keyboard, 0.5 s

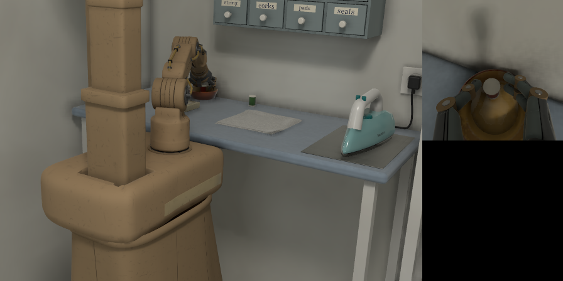R -15 429 2064, 11 56 82, 99 0 -13, 32, tips 0 -24 122, 10 23 123, -10 23 123. Camera 472, 1 30 95, 100 -3 0

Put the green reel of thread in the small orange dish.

> d49 r32 s59 k4 q1
